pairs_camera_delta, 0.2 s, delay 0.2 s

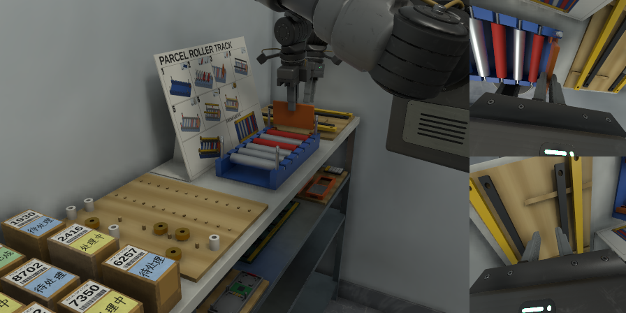R 249 -194 1364, -9 97 22, -48 15 -86, 30. L 163 -143 1137, 7 87 49, 48 -46 75, 7. Camera 1247, 0 -92 -38

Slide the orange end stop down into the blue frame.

R: position x=+15 y=-8 z=+80 rotation rx=+9.5 ry=+2.0 rz=-4.8 | L: position x=+1 y=+2 z=+4 rotation rx=+0.4 ry=+0.0 rz=+0.0 grip=-7
